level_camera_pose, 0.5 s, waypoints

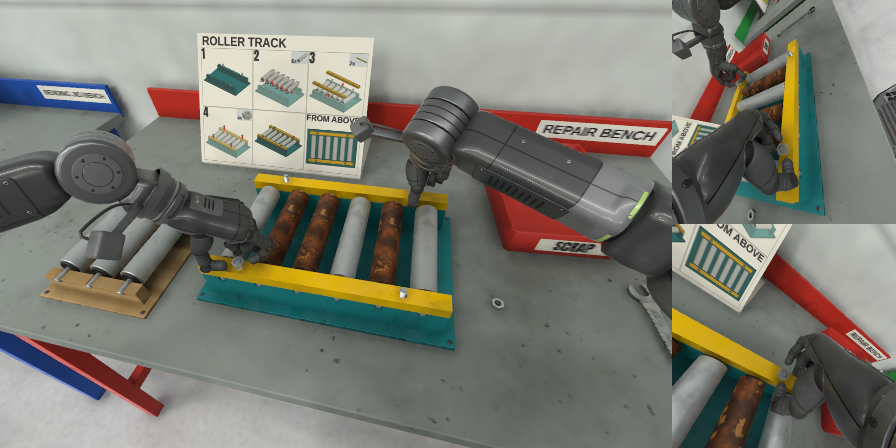R 134 385 455, -1 100 0, 29 0 96, 18, tips 17 24 107, 18 70 108, 6 44 74, -10 40 66, -21 39 60. L -162 386 296, -1 100 0, -98 -1 -22, 18, tips 17 -24 107, 17 -70 108, 6 -44 74, -10 -40 66, -21 -39 60. Base. Camera 455, -2 71 70, 100 3 0
R534596364499600500529500596018t500500500i500500500m500500500r500500500l500500500 L460597324499600500402499478018t500500500i500500500m500500500r500500500l500500500 B500500500

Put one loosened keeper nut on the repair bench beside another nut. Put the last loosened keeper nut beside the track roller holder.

R534596364500600500567500574019t500499500 L460597324500600500402500522018m500500499
